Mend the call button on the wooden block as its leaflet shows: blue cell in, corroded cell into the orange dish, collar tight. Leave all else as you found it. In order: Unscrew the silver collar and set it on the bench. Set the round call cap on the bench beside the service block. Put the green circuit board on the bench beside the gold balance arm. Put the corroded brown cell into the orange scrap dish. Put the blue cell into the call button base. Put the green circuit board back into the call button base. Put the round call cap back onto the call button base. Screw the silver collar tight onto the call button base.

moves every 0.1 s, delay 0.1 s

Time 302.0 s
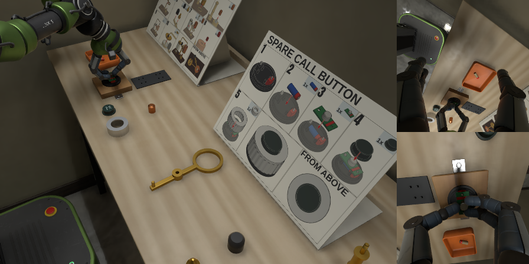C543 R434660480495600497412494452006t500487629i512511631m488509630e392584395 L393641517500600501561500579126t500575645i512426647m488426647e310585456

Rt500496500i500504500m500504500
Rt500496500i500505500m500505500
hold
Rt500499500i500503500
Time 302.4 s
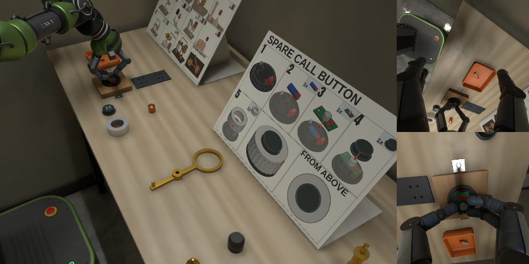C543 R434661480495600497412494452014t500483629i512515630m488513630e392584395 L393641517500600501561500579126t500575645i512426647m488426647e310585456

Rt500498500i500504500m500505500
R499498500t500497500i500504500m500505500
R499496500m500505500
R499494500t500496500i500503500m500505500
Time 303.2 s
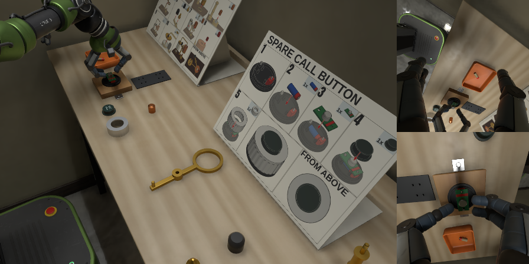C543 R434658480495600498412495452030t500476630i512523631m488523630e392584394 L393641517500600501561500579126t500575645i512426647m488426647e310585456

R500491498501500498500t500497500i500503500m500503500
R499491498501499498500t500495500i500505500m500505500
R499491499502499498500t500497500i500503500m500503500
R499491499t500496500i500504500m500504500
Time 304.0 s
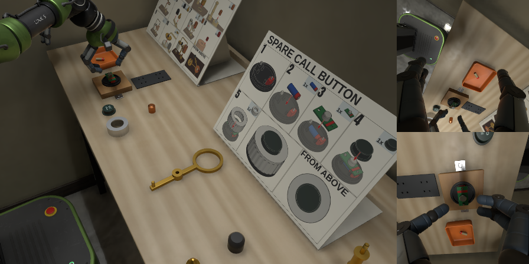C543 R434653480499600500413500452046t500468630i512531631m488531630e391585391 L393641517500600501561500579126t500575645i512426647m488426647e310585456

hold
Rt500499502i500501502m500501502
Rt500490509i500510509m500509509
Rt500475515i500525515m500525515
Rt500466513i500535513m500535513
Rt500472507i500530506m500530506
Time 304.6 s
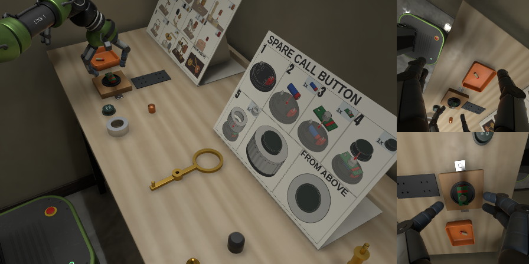C543 R434653480499600500413500452082t500450643i512550644m488549644e391585391 L393641517500600501561500579126t500575645i512426647m488426647e310585456

Rt500485502m500517501
Rt500491499i500507500m500507500
Ri500502500
hold
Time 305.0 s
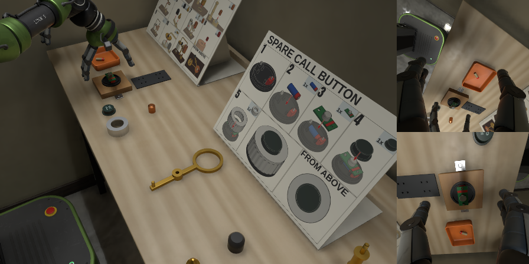C543 R434653480499600500413500452126t500426646i512574647m488574646e391585391 L393641517500600501561500579126t500575645i512426647m488426647e310585456

Rt500502501i500498501m500498501
R500500497t500505502i500496501m500496501
R500500496t500505500i500495500m500495500
R500500493
R500499492t500502499i500498499m500497499
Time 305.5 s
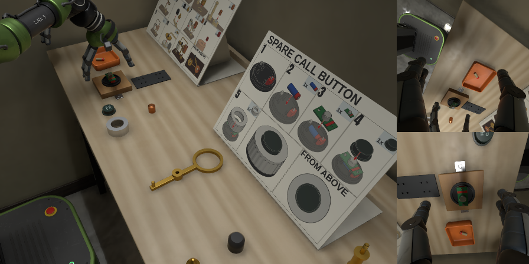C543 R434653479499600500413500452124t500429647i512570648m488570648e390585390 L393641517500600501561500579126t500575645i512426647m488426647e310585456

R500499489t500502499m500499499
R501500488t500503501i500498501m500498501
R501500486t500501500i500498500m500498500
R501500486t500504500i500496500m500496500
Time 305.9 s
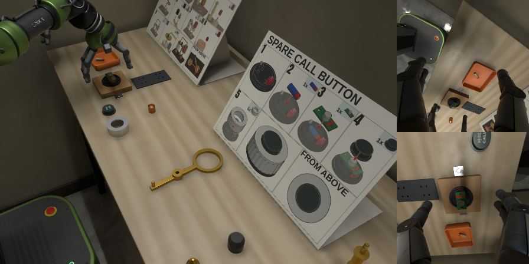C543 R434653476499600500413500452118t500432646i512568647m488567647e390586387 L393641517500600501561500579126t500575645i512426647m488426647e310585456

R501500485t500503499i500497499
R501501485t500503499i500497499m500496499
R501502484t500504500i500496500m500496500
R501502484t500505500i500495500m500496500
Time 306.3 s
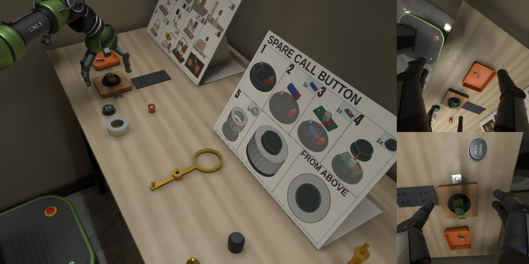C543 R435653471499600500413500452109t500436645i512563647m488562647e388586383 L393641517500600501561500579126t500575645i512426647m488426647e310585456

R501501485t500505500i500495500m500495500
R501501485t500505500i500495500m500495500
R501502485t500505500i500495500m500495500
R501502484t500505500i500495500m500495500
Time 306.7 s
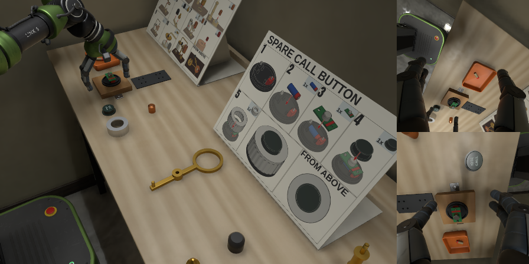C543 R436654466499600500413500452098t500442645i512557647m488557647e387587379 L393641517500600501561500579126t500575645i512426647m488426647e310585456

R501502484t500505500i500495500m500495500
R501502485t500505500i500495500m500495500
R501503485t500505500i500495500m500495500
R501503485t500505500i500495500m500495500
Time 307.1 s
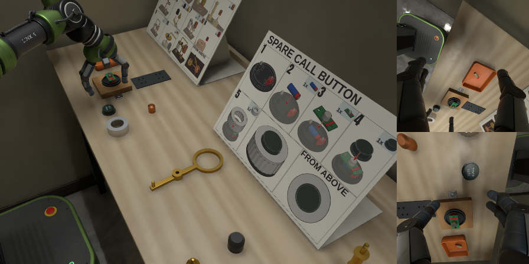C543 R436655461499600500413500452086t500448645i512551647m488551647e385587375 L393641517500600501561500579126t500575645i512426647m488426647e310585456

R500503484t500505500i500495500m500495500
R500503484t500505500i500495500m500495500
R500504486t500505500i500495500m500495500
R500506487t500505500i500495500m500495500
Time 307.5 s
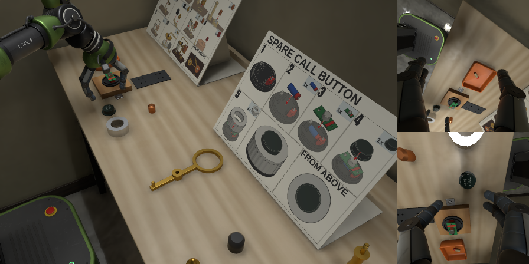C543 R436656456499600500413500452074t500454645i512545647m488545647e384587371 L393641517500600501561500579126t500575645i512426647m488426647e310585456

R501507488t500505500i500495500m500495500
R501508489t500505500i500495500m500495500
R500508490t500505500i500495500m500495500
R500508491t500505500i500495500m500495500
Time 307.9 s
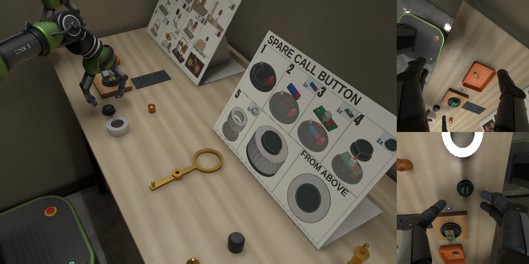C543 R437658452499600500412500452062t500460645i512540647m488539647e382587368 L393641517500600501561500579126t500575645i512426647m488426647e310585456

R500507492t500505500i500495500m500495500
R500506494t500505500i500495500m500495500
R500504496t500504500i500495500m500495500
R500502497i500498500m500498500
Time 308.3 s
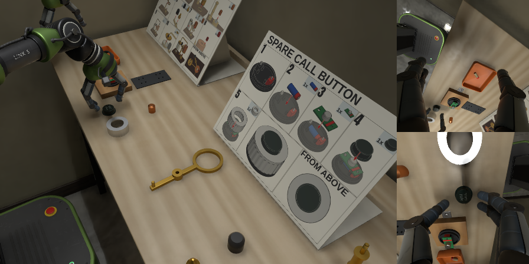C543 R437661449499600500413500452051t500466646i512534647m488534647e381587367 L393641517500600501561500579126t500575645i512426647m488426647e310585456

R499501498t500505499i500496499m500496499
Rt500501500i500499500m500499500
Ri500499500m500499500
hold
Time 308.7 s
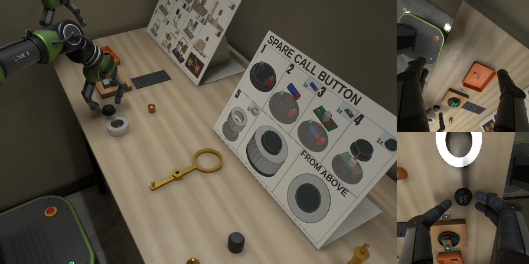C543 R437662449499600500413500452043t500470645i512530646m488530646e381587367 L393641517500600501561500579126t500575645i512426647m488426647e310585456

hold
Ri500499500
R500501499
R500502499t500502500m500499500
R499504500t500501500
R499505500t500502500i500499500
R499505500t500501500m500499500
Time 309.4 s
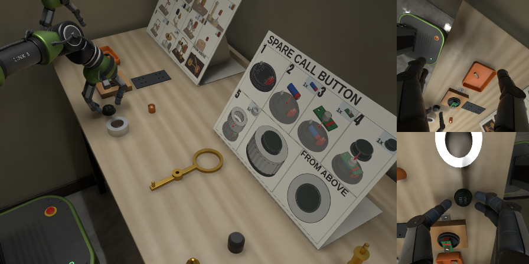C543 R437663448499600500413500452042t500470645i512530646m488530646e381587367 L393641517500600501561500579126t500575645i512426647m488426647e310585456

R499505499t500502500
R499505499t500499500i500499500m500499500
R500505499t500502500
R500504499t500499500i500499500m500499500
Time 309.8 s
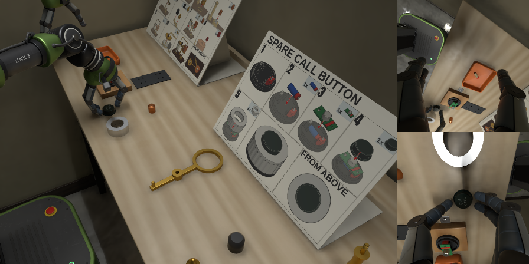C543 R437665449499600500413500452040t500472645i512529646m488529646e381587367 L393641517500600501561500579126t500575645i512426647m488426647e310585456

Rt500499500i500499500
Rt500499500
hold
R499500499
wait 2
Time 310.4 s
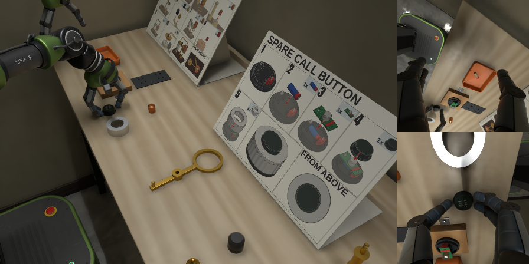C543 R437666448499600500413500452040t500471645i512528646m488528646e382587368 L393641517500600501561500579126t500575645i512426647m488426647e310585456

Rt500505500i500496500m500495500
hold
Rt500505500i500496500
Rt500505500i500496500m500496500
Rt500505500i500496500m500496500
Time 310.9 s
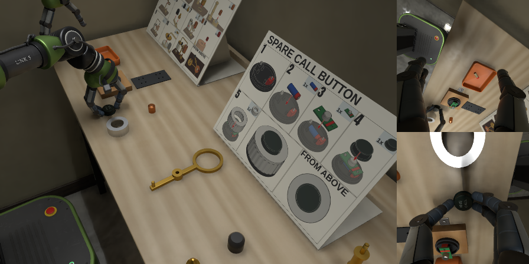C543 R437666448499600500413500452031t500476645i512524646m488524646e382587368 L393641517500600501561500579126t500575645i512426647m488426647e310585456

Rt500501500i500496500m500501500
Rt500502499i500499500m500499500
Rt500505498i500497499m500496499
Ri500498499
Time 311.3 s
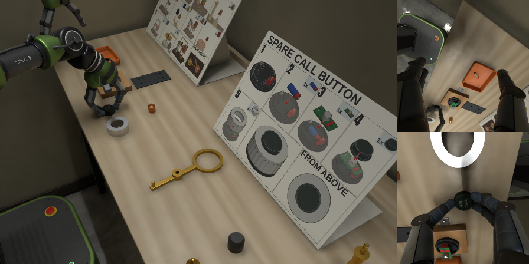C543 R437666448499600500413500452028t500478645i512522647m488523647e382587368 L393641517500600501561500579126t500575645i512426647m488426647e310585456

Ri500497499
hold
Rm500496499
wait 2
R499496500
R499491500
R499484502501499500500
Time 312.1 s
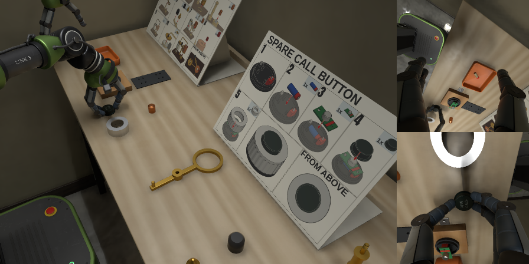C543 R437666448499600500413500452027t500478645i512522646m488523647e382587368 L393641517500600501561500579126t500575645i512426647m488426647e310585456

R499479504
R499477509
R498478515
R498480520
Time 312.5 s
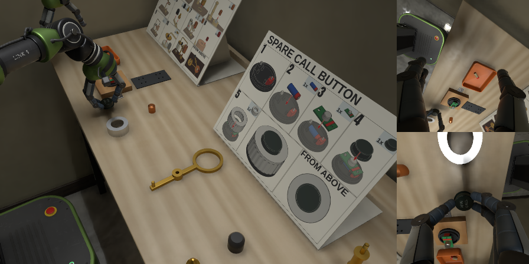C543 R437659450499600501413500451027t500478645i512522646m488523647e381587367 L393641517500600501561500579126t500575645i512426647m488426647e310585456

R497484524
R497488527
R497492529
R496496528
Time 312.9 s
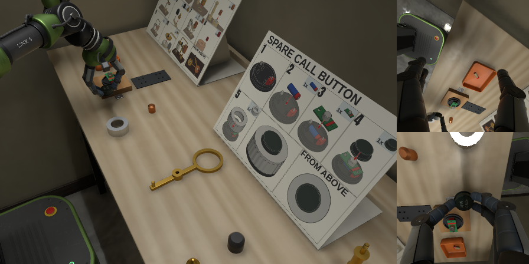C543 R436654458500600501413500451027t500478645i512522646m488523647e384587372 L393641517500600501561500579126t500575645i512426647m488426647e310585456

R496498528
R496498528500500500500
R496498528
R497499527
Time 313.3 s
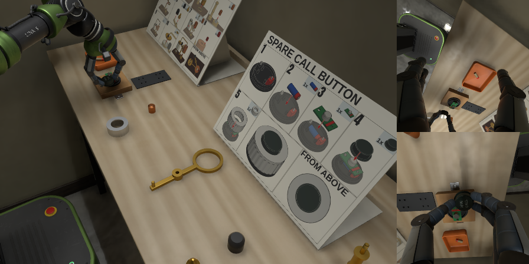C543 R435653468499600501413500451027t500478645i512522646m488523647e387586380 L393641517500600501561500579126t500575645i512426647m488426647e310585456

R497499525
R498499521
R498499515
R498499508
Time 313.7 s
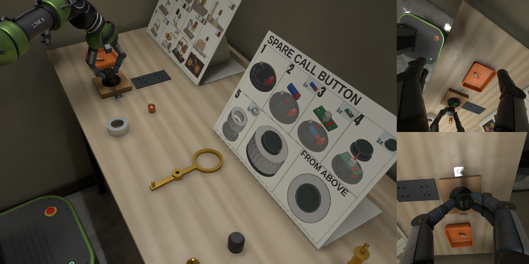C543 R434653477499600501413500451027t500478645i512522646m488523647e390585388 L393641517500600501561500579126t500575645i512426647m488426647e310585456

R499499503
hold
hold
hold
hold
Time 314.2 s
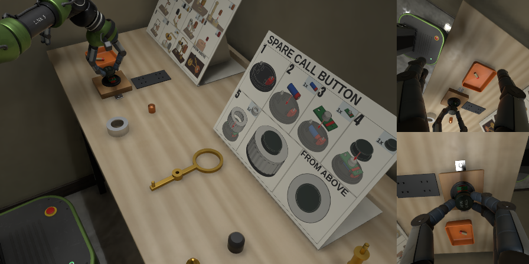C543 R434653480499600501413500451027t500478645i512522646m488523647e390585390 L393641517500600501561500579126t500575645i512426647m488426647e310585456

R500500499
R501501500
R501502500
R501502500
R501503499
hold
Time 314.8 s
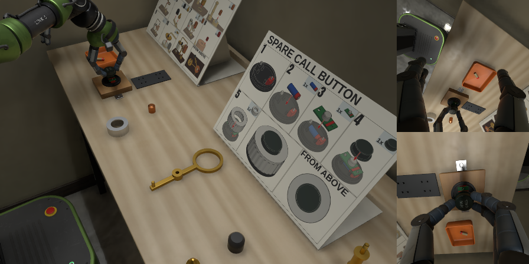C543 R435653480499600501413500451027t500478645i512522646m488523647e391585391 L393641517500600501561500579126t500575645i512426647m488426647e310585456

R500501498
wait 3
R499500499
hold
R499500500
R499500500
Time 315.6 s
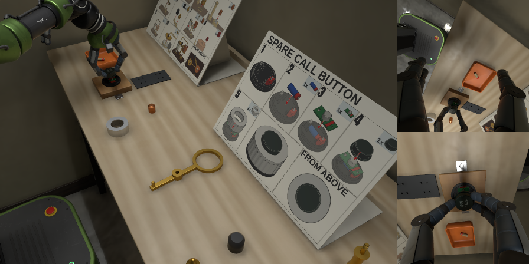C543 R435654480499600501413500451027t500478645i512522646m488523647e391585391 L393641517500600501561500579126t500575645i512426647m488426647e310585456

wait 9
R499500499
hold
R499501499
hold
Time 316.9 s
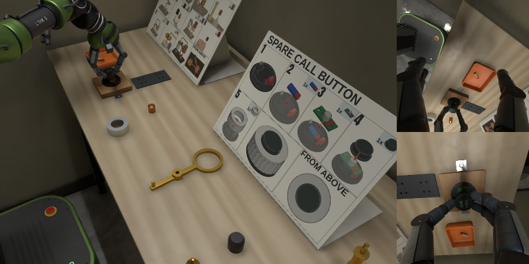C543 R435654480499600501413500451027t500478645i512522646m488523647e391585391 L393641517500600501561500579126t500575645i512426647m488426647e310585456

R500501499
R500501500
hold
R499501500
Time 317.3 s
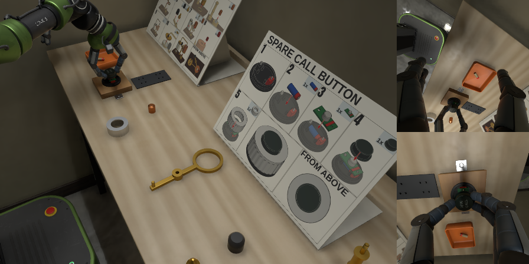C543 R435655480499600501413500451027t500478645i512522646m488523647e391585391 L393641517500600501561500579126t500575645i512426647m488426647e310585456

hold
R500501499
R500501499
hold
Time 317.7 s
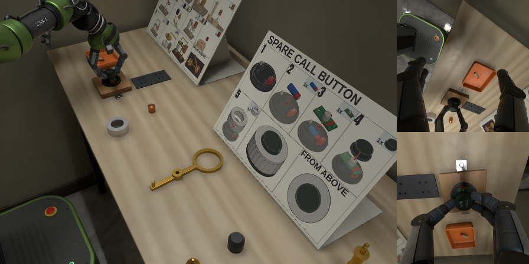C543 R435655480499600501413500451027t500478645i512522646m488523647e391585391 L393641517500600501561500579126t500575645i512426647m488426647e310585456

R499501499
Ri500496499m500495499
Ri500495498m500494498
Rt500505499
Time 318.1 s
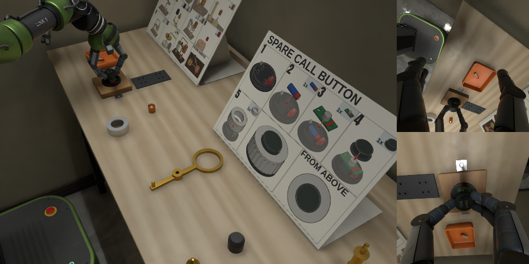C543 R435656480499600501413500451027t500478645i512522646m488522646e391585391 L393641517500600501561500579126t500575645i512426647m488426647e310585456

hold
Rt500506499
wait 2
Rt500503499i500498499m500497499
Rt500500499i500499500m500499500
Rt500498500i500501500m500501500
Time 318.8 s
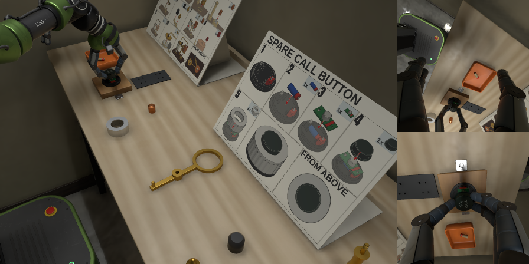C543 R435656480499600501413500451027t500478645i512522646m488522646e391585391 L393641517500600501561500579126t500575645i512426647m488426647e310585456

Rt500497500i500503500m500503500
Rt500496500i500504500m500504500
Ri500504500m500504500
Rt500496500
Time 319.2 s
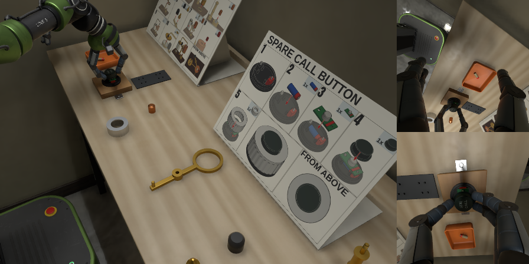C543 R435656480499600501413500451035t500474645i512526646m488526646e391585391 L393641517500600501561500579126t500575645i512426647m488426647e310585456

hold
Rt500496500i500504500m500503500
R500497500i500504500
R500495500t500495500i500505501m500505500
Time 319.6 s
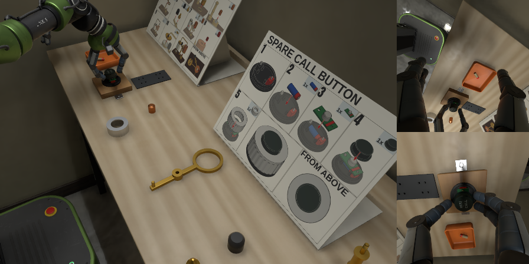C543 R435656480499600501413500451041t500470645i512528646m488528646e391585391 L393641517500600501561500579126t500575645i512426647m488426647e310585456

R500493500
R499492499t500495500i500505500m500506500
R499492498i500504500
R500491498t500495500i500505500m500505500
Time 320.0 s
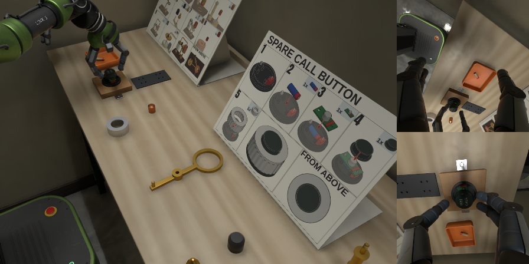C543 R435654480499600501413500451052t500465645i512534646m488534646e391585391 L393641517500600501561500579126t500575645i512426647m488426647e310585456

R500491498
R500491497t500495500i500505500m500505500
R499492497
R499494497
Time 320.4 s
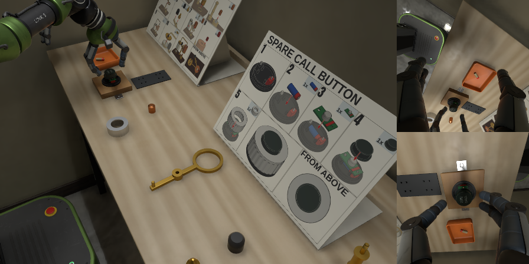C543 R435651480499600501413500451062t500460645i512538646m488539646e391585390 L393641517500600501561500579126t500575645i512426647m488426647e310585456

hold
hold
hold
R500500496500501500500i500501500
R501500491500502500500t500499500m500501500
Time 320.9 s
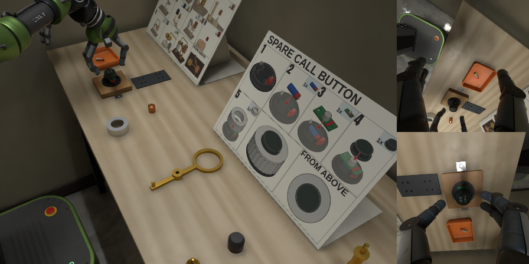C543 R435650479499600501413500451065t500458645i512540646m488540646e390585390 L393641517500600501561500579126t500575645i512426647m488426647e310585456

R503500483500504500500i500501500
R505500475500506500500t500498500i500502500m500502500
R507500468500507500500
R508500464499508500500i500502500
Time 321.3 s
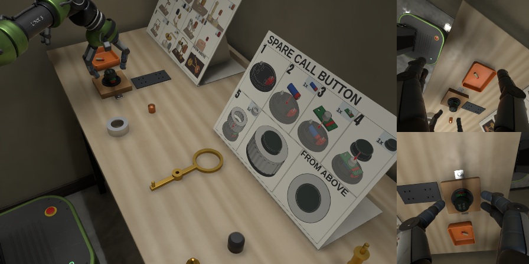C543 R436650473499600501410500456067t500457645i512541646m488541646e389586386 L393641517500600501561500579126t500575645i512426647m488426647e310585456

R509499463499509500500
R509499463500509499500t500499500m500501500
R509500464500509499500
R508502464500509500500
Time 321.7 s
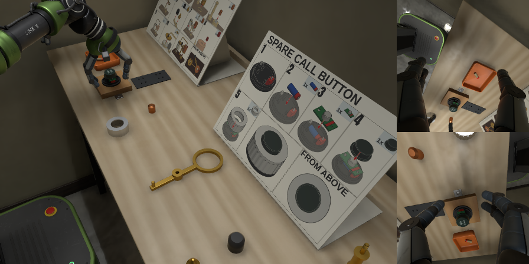C543 R439650461500600501406500465069t500456645i512543646m488542646e387587378 L393641517500600501561500579126t500575645i512426647m488426647e310585456

R508503464499509500500
R508504464500510500500t500499500i500501500m500501500
R508506464500510500500
R508508465500510500500
